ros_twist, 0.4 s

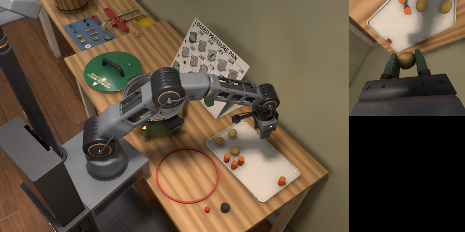R 517 -368 239, 11 -7 -99, 52 85 0, 38. Base. Camera -262 -660 1254, 46 44 -77, 69 -73 0

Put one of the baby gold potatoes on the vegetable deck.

twist: {linear: {x: -0.021, y: 0.282, z: 0.014}, angular: {x: -0.01, y: 0.00, z: 0.26}}
gripper: {position: 0.033}
cmd_vel: {linear: {x: 0.000, y: 0.000}, angular: {z: 0.000}}
